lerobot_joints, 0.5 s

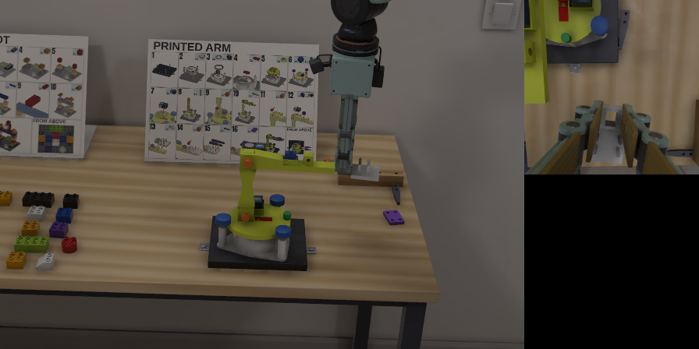R joints 36 32 100 0 47 153, 649 -446 980, 1 -1 -100, -15 -99 1, 26. Torso joints 42. Base. Camera 836 1162 1813, -1 -88 -48, -100 -1 4
{"j1.pos": 35.7, "j2.pos": 31.7, "j3.pos": 100.3, "j4.pos": -0.1, "j5.pos": 47.4, "j6.pos": 152.7, "grip.pos": 15, "t1.pos": 41.9, "forward.pos": 0.0, "left.pos": 0.0, "turn_left.pos": 0.0}

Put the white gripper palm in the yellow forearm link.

{"j1.pos": 30.3, "j2.pos": 28.4, "j3.pos": 91.4, "j4.pos": 1.3, "j5.pos": 59.9, "j6.pos": 151.8, "grip.pos": 7, "t1.pos": 41.9, "forward.pos": 0.0, "left.pos": 0.0, "turn_left.pos": 0.0}
